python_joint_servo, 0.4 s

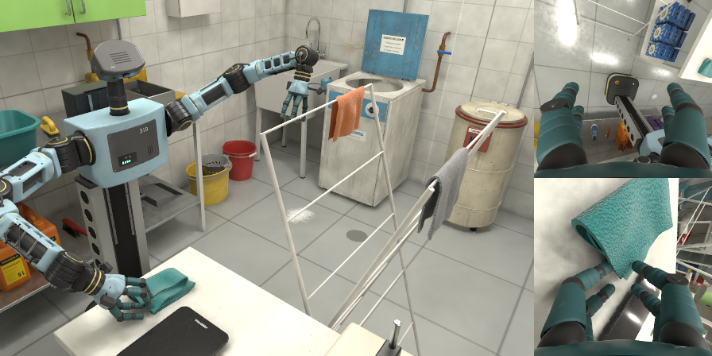R joints 96 70 -112 80 139 -49 -69, 573 -337 888, 39 59 -71, 40 58 71, 22, tips 19 -19 131, 19 19 131, -19 19 131, -19 -19 131. L joints 143 56 -129 54 -52 112 -78, 468 449 1155, 3 -33 -94, 22 -92 33, 112, tips 19 66 131, 19 -66 131, -19 -66 131, -19 66 131. Torso joints 632. Camera 1311 -775 1701, -54 69 -48, 78 62 2
right.servo_j([1.680, 1.220, -1.953, 1.392, 2.419, -0.864, -1.204])
right.gripper.move(0.022)
right.move_thumb(0.019, -0.019, 0.131)
right.move_index(0.019, 0.019, 0.131)
right.move_middle(-0.019, 0.019, 0.131)
right.move_ring(-0.019, -0.019, 0.131)
left.servo_j([2.492, 0.985, -2.253, 0.940, -0.903, 1.947, -1.364])
left.gripper.move(0.112)
left.move_thumb(0.019, 0.066, 0.131)
left.move_index(0.019, -0.066, 0.131)
left.move_middle(-0.019, -0.066, 0.131)
left.move_ring(-0.019, 0.066, 0.131)
torso.move(0.632)

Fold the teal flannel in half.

right.servo_j([1.671, 1.228, -1.950, 1.389, 2.423, -0.868, -1.219])
right.gripper.move(0.008)
right.move_thumb(0.019, -0.011, 0.131)
right.move_index(0.019, 0.013, 0.131)
right.move_middle(-0.019, 0.011, 0.131)
right.move_ring(-0.019, -0.013, 0.131)
